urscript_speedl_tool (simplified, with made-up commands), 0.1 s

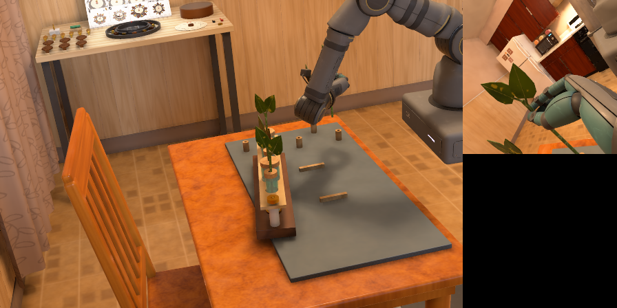R 205 623 1720, -14 3 99, 99 1 14, 3, tips 13 31 104, 18 45 105, 3 46 105. Base. Camera 845, -5 43 90, 99 11 0

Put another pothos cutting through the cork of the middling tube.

speedl(in_tool([0.066, -0.085, -0.102, 0.62, -0.01, -0.02]), a=5)
rq_move(254)
set_thumb([0.000, 0.000, 0.000])
set_index([0.000, 0.000, 0.000])
set_middle([0.000, 0.000, 0.000])
set_base([0.000, 0.000, 0.00])
